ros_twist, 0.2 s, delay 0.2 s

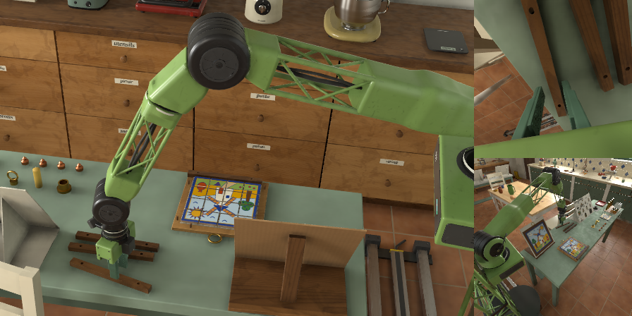R 922 264 33, -1 0 -100, -15 -99 1, 32. Base. Camera 410 1330 1262, 16 -79 -59, -97 -24 5

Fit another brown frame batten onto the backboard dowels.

twist: {linear: {x: -0.004, y: 0.003, z: -0.057}, angular: {x: 0.00, y: 0.00, z: 0.00}}
gripper: {position: 0.032}
cmd_vel: {linear: {x: 0.000, y: 0.000}, angular: {z: 0.00}}
